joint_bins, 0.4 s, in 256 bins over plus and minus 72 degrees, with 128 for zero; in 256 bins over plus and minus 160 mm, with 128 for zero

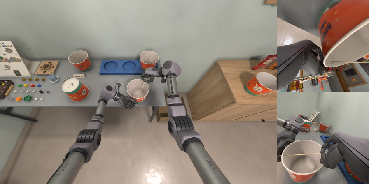R joints 46 -6 60 47 -84 -43, 646 -43 967, -14 39 -91, 56 79 25, 0, tips 14 42 108, 21 49 109, 5 45 63, -12 43 56, -28 40 51. L joints 33 2 39 -122 100 -109, 500 5 907, -28 -95 17, 15 13 98, 0, tips 14 -42 108, 21 -48 109, 5 -45 63, -12 -43 56, -28 -40 51. Torso joints 502. Base. Head 0 62. Camera 224 0 1596, 47 0 -88, 0 -100 0

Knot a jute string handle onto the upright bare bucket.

129 128 127 128 128 128 2 128 128 128 128 128 128 128 128 128 128 128 128 128 128 128 127 128 129 128 128 128 1 128 128 128 128 128 128 128 128 128 128 128 128 128 128 128 128 128 128 128 128 128
